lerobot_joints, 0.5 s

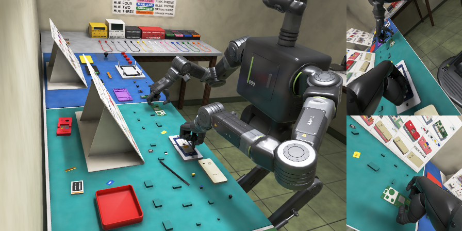R joints -15 44 16 135 39 -79 20, 341 -344 24, 0 0 -100, 100 3 0, 30, tips 16 16 107, 16 78 108, 6 44 74, -10 40 66, -22 39 59. L joints 70 37 -87 119 76 -53 -12, 325 6 25, 0 0 -100, 0 100 0, 0, tips 21 -44 80, 17 -47 124, 6 -43 75, -10 -40 66, -22 -39 60. Torso joints 280. Base. Camera 815 792 634, -39 -79 -47, -92 38 12
{"right_j1.pos": -15.1, "right_j2.pos": 44.3, "right_j3.pos": 15.7, "right_j4.pos": 134.9, "right_j5.pos": 39.2, "right_j6.pos": -78.8, "right_j7.pos": 19.9, "right_grip.pos": 31, "right_thumb_x.pos": 15.8, "right_thumb_y.pos": 16.2, "right_thumb_z.pos": 107.0, "right_index_x.pos": 15.9, "right_index_y.pos": 78.4, "right_index_z.pos": 107.9, "right_middle_x.pos": 6.1, "right_middle_y.pos": 43.6, "right_middle_z.pos": 74.5, "right_ring_x.pos": -9.6, "right_ring_y.pos": 40.5, "right_ring_z.pos": 66.1, "right_little_x.pos": -21.5, "right_little_y.pos": 39.3, "right_little_z.pos": 59.4, "left_j1.pos": 70.2, "left_j2.pos": 37.5, "left_j3.pos": -87.0, "left_j4.pos": 118.8, "left_j5.pos": 76.2, "left_j6.pos": -52.6, "left_j7.pos": -11.5, "left_grip.pos": 0, "left_thumb_x.pos": 21.3, "left_thumb_y.pos": -44.2, "left_thumb_z.pos": 80.3, "left_index_x.pos": 17.3, "left_index_y.pos": -47.1, "left_index_z.pos": 124.2, "left_middle_x.pos": 6.0, "left_middle_y.pos": -43.4, "left_middle_z.pos": 74.7, "left_ring_x.pos": -9.9, "left_ring_y.pos": -40.2, "left_ring_z.pos": 66.2, "left_little_x.pos": -22.5, "left_little_y.pos": -38.9, "left_little_z.pos": 59.7, "t1.pos": 280.4, "forward.pos": 0.0, "left.pos": 0.0, "turn_left.pos": 0.0}

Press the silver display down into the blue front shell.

{"right_j1.pos": -15.1, "right_j2.pos": 44.3, "right_j3.pos": 15.7, "right_j4.pos": 134.9, "right_j5.pos": 39.2, "right_j6.pos": -78.8, "right_j7.pos": 19.9, "right_grip.pos": 31, "right_thumb_x.pos": 15.9, "right_thumb_y.pos": 16.1, "right_thumb_z.pos": 107.0, "right_index_x.pos": 15.9, "right_index_y.pos": 78.5, "right_index_z.pos": 107.8, "right_middle_x.pos": 6.1, "right_middle_y.pos": 43.7, "right_middle_z.pos": 74.6, "right_ring_x.pos": -9.7, "right_ring_y.pos": 40.4, "right_ring_z.pos": 66.5, "right_little_x.pos": -20.9, "right_little_y.pos": 39.4, "right_little_z.pos": 59.7, "left_j1.pos": 71.4, "left_j2.pos": 38.4, "left_j3.pos": -84.8, "left_j4.pos": 123.2, "left_j5.pos": 70.1, "left_j6.pos": -55.1, "left_j7.pos": 2.6, "left_grip.pos": 0, "left_thumb_x.pos": 21.1, "left_thumb_y.pos": -44.3, "left_thumb_z.pos": 79.8, "left_index_x.pos": 16.7, "left_index_y.pos": -47.9, "left_index_z.pos": 124.5, "left_middle_x.pos": 6.0, "left_middle_y.pos": -43.2, "left_middle_z.pos": 74.7, "left_ring_x.pos": -10.1, "left_ring_y.pos": -40.4, "left_ring_z.pos": 66.1, "left_little_x.pos": -22.2, "left_little_y.pos": -39.1, "left_little_z.pos": 60.2, "t1.pos": 280.4, "forward.pos": 0.0, "left.pos": 0.0, "turn_left.pos": 0.0}
